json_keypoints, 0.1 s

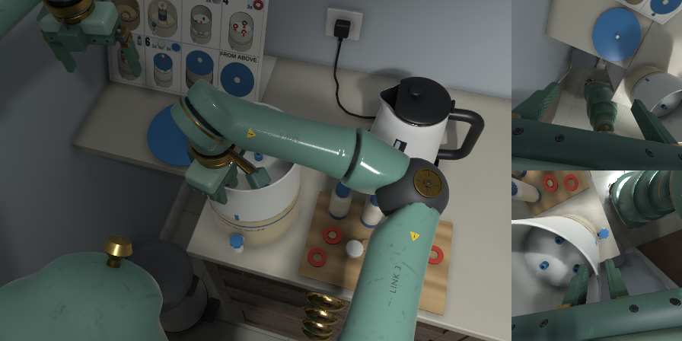R 403 -43 244, 1 0 -100, -94 33 -1, 26. L 560 190 352, 0 0 -100, 0 -100 0, 110. Camera 60 -184 919, 49 12 -86, 14 -99 -6
{"right": {"points": [402.3, -42.7, 363.7, 424.8, -50.9, 243.8, 381.2, -35.4, 243.5]}, "left": {"points": [560.3, 189.5, 472.5, 560.3, 124.5, 352.5, 560.2, 254.5, 352.5]}}

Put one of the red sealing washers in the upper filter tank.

{"right": {"points": [402.6, -54.2, 400.5, 422.9, -65.0, 280.5, 381.8, -43.7, 280.6]}}
